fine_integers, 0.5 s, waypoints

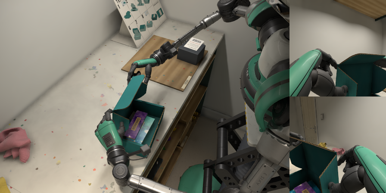R 496 -105 162, 11 77 -63, 86 25 45, 29, tips 15 16 124, 15 77 126, 7 44 74, -10 40 66, -21 39 59. L 516 112 185, 11 -92 -38, -68 21 -70, 29, tips 16 -16 124, 15 -76 125, 6 -43 74, -9 -40 66, -22 -39 60. Base. Camera 297 708 906, 14 -70 -70, -98 -22 2
49570,-10526,16247,-13380,-21903,-11220,2875,1452,1648,12443,1498,7672,12563,661,4375,7404,-952,3988,6580,-2150,3891,5948,51557,11246,18514,9488,-21787,15183,2866,1581,-1624,12430,1480,-7644,12534,637,-4338,7387,-944,-4009,6580,-2154,-3935,5956,0,0,0

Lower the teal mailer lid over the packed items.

49444,-9234,16040,-12998,-22173,-10396,2634,1737,1915,12445,1497,7681,12571,659,4383,7405,-955,3980,6575,-2115,3893,5906,51325,10473,18192,8125,-24052,11663,2766,1548,-1693,12433,1482,-7621,12533,633,-4339,7397,-944,-4008,6589,-2141,-3936,5964,3,-8,2
